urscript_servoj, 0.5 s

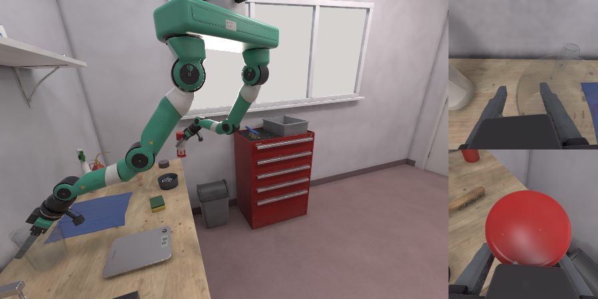R joints -3 26 75 14 -54 -18, 571 -126 131, 71 22 -66, 30 -95 0, 65. L joints 58 31 50 -1 -37 7, 308 693 57, 36 60 -71, 88 -46 6, 50. Torso joints 507. Base. Camera -502 605 511, 63 -70 -33, -75 -65 -6
servoj([-0.0489, 0.4458, 1.3036, 0.2359, -0.9341, -0.3103]) # right
rq_move(47) # right
servoj([1.0062, 0.5402, 0.8767, -0.0255, -0.6413, 0.1227]) # left
rq_move(96) # left
set_torso([0.507])
set_base([0.000, 0.000, 0.0000])

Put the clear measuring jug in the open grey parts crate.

servoj([-0.0487, 0.4459, 1.3056, 0.2355, -0.9354, -0.3098]) # right
rq_move(92) # right
servoj([1.0090, 0.5955, 0.7507, -0.0244, -0.5857, 0.1206]) # left
rq_move(214) # left
set_base([0.000, 0.000, 0.0002])
